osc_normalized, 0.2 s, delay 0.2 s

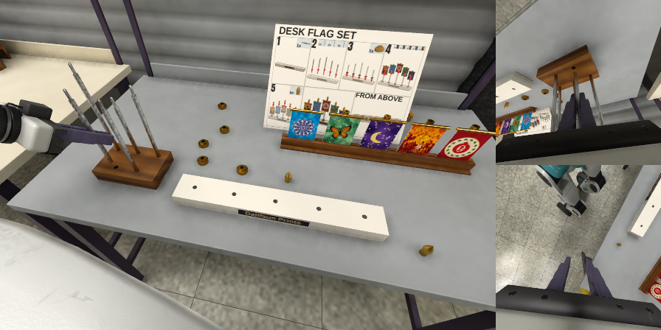R 300 -361 268, 0 1 -100, 87 50 0, 38. L 373 515 124, 70 -8 -70, 12 99 0, 9. Base. Head 25 48. Camera 142 33 487, 61 28 -74, 42 -91 0

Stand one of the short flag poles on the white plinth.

[0.000, 0.000, 0.000, 0.000, 0.000, 0.000, 0.40, -0.096, -0.059, 0.151, 0.000, 0.000, 0.000, 1.00, 0.000, 0.000, 0.000, 0.000, 0.000]
